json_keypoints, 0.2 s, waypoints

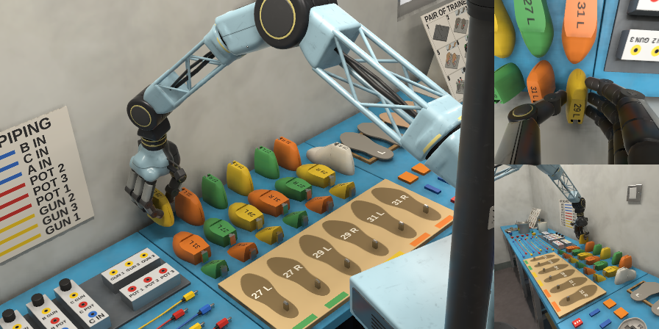R 849 348 102, 14 4 -99, -24 97 0, 32, tips 0 -27 175, 30 22 177, 0 28 178, -30 27 178. Camera -557 700 1067, 78 -33 -53, -44 -89 -9
{"arm": {"points": [832.1, 343.5, 220.6, 854.9, 322.7, 101.7, 842.2, 373.3, 101.9], "thumb": [0.0, -27.4, 175.0], "index": [30.3, 22.5, 176.9], "middle": [0.0, 28.1, 178.0], "ring": [-30.3, 27.0, 177.7]}}

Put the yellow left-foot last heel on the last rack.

{"arm": {"points": [811.9, 325.8, 247.6, 832.6, 312.0, 128.8, 823.5, 348.6, 128.9], "thumb": [0.0, -7.5, 167.7], "index": [30.3, 14.8, 174.7], "middle": [0.0, 13.4, 173.9], "ring": [-30.3, 14.9, 174.4]}}
